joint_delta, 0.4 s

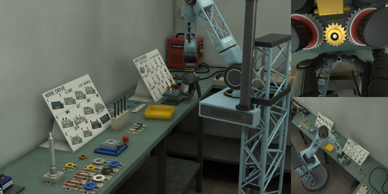R joints -2 30 -34 132 37 28 22, 481 -218 16, 0 0 -100, 10 -99 0, 10, tips 0 -19 157, 30 103 173, 0 14 159, -30 102 173. Torso joints 479. Base. Camera -812 2098 809, 55 -78 -28, -82 -57 -1

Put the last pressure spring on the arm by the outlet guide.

R430436419487411573578490t500507497i500491503m500488493r500496502 B500500500
